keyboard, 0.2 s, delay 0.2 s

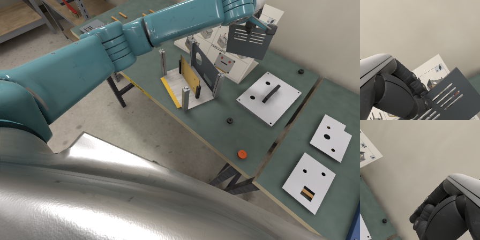R 478 293 244, 12 86 49, 20 -51 84, 0, tips 21 44 81, 18 47 124, 6 44 75. L 225 309 500, 28 91 30, -43 40 -81, 0, tips 15 -39 124, 21 -52 125, 5 -51 126. Base. Head 23 62. Camera 1437, 0 88 47, 100 0 0

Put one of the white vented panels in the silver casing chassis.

L> a33 f1 w14 k2 q8 j1
